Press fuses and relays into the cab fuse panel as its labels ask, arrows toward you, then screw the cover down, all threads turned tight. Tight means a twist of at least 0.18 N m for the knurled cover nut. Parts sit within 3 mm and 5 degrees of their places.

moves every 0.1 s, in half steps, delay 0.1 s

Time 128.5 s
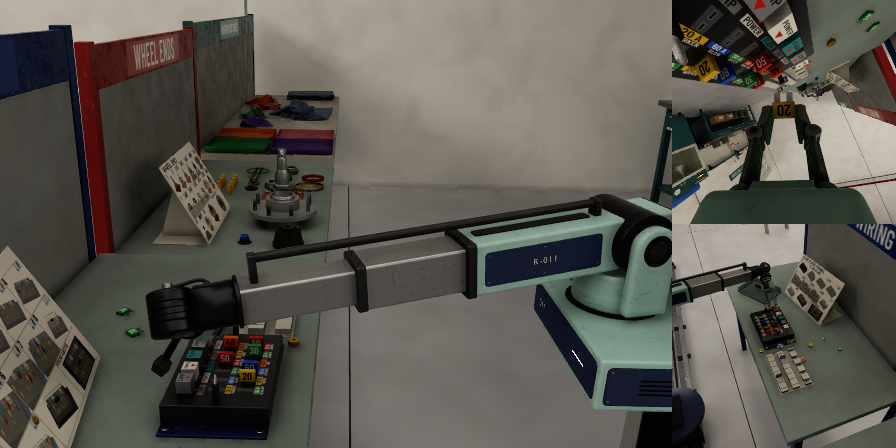C519 R447641522507550586408470525027e466608482

R518596428512462445500
R512588454508480467500
R506562478
hold
hold
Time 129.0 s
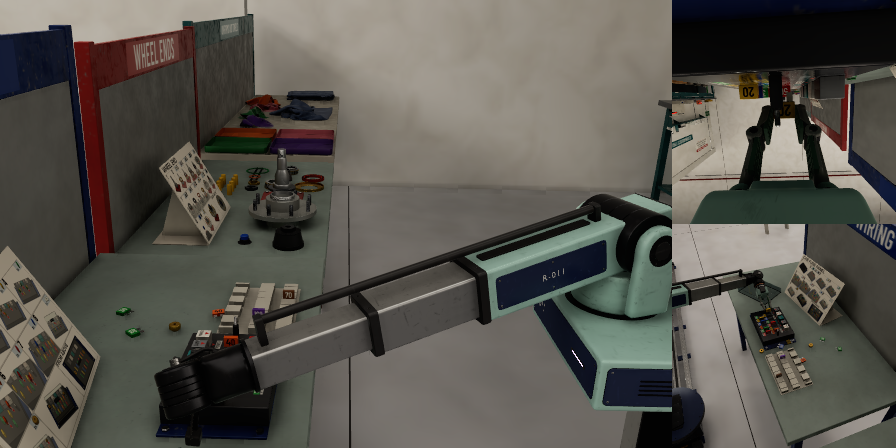C519 R450657510502542591400499502027e472627467

hold
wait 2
R500506500
R500512500
R500518500
R500522500
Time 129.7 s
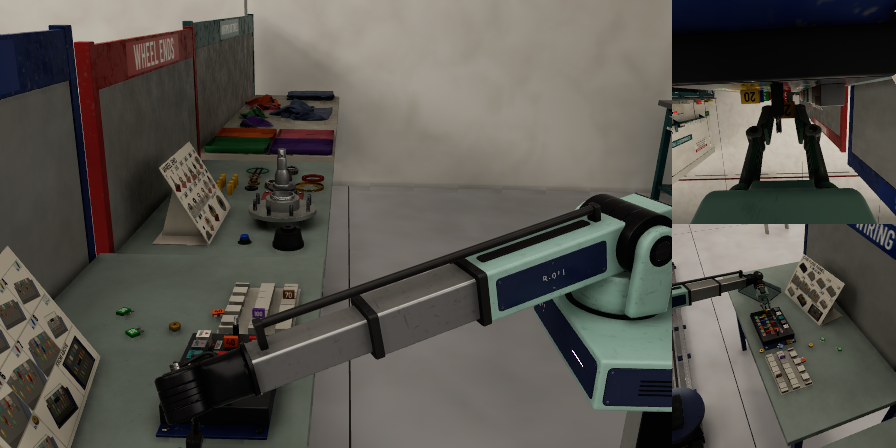C519 R450658510502542591400500502027e472629467

hold
hold
R500506500
hold
hold
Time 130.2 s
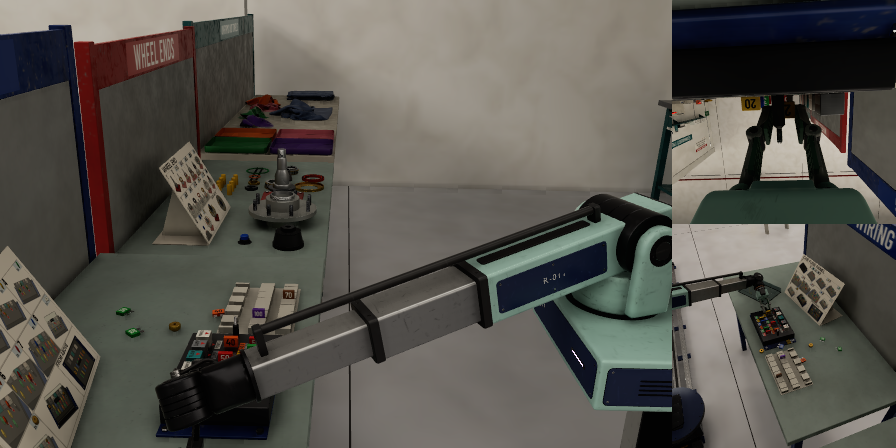C519 R450661510502542591400499502027e472631467

hold
R500508500
R500514500
R500520500
R498526501
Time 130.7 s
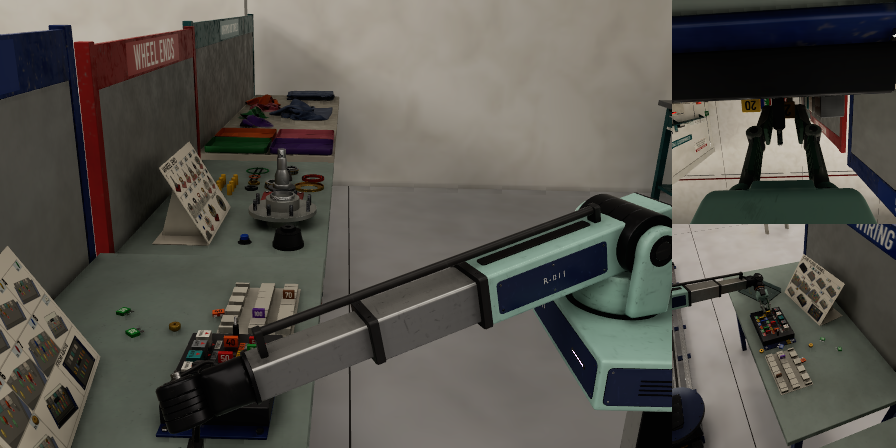C519 R450661510502541591400499502027e472632467

R498524501497500499500
hold
hold
R498506501
R498500501
R498498501
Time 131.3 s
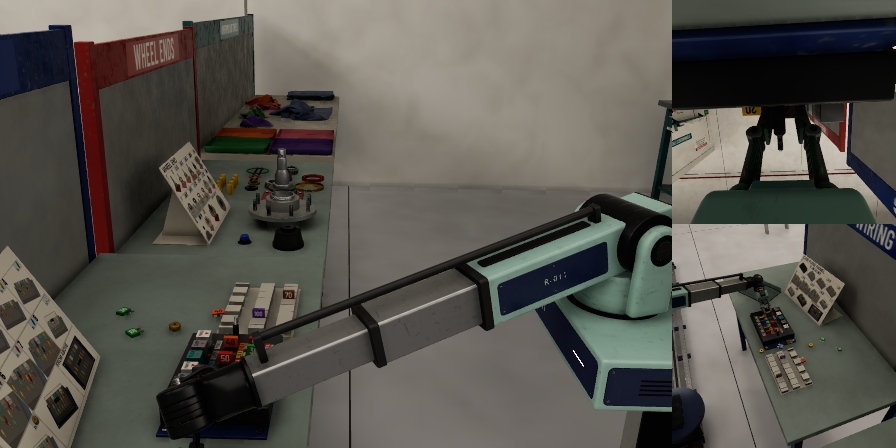C519 R450663510501541591400499502027e472634466

hold
hold
R499498498500500500515
R499498498500500500510
hold
